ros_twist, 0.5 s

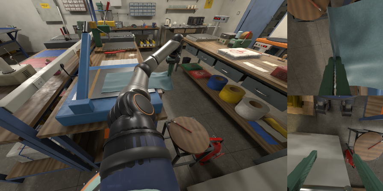R 346 27 1165, 0 0 -100, 0 100 0, 80. L 348 672 990, 0 7 -100, -100 6 1, 3. Camera 54 82 1351, 13 73 -67, 99 -17 0

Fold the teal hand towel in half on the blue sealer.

right_twist: {linear: {x: 0.000, y: 0.000, z: 0.000}, angular: {x: 0.00, y: 0.00, z: 0.00}}
right_gripper: {position: 0.080}
left_twist: {linear: {x: 0.000, y: 0.000, z: 0.009}, angular: {x: 0.00, y: 0.00, z: 0.00}}
left_gripper: {position: 0.041}
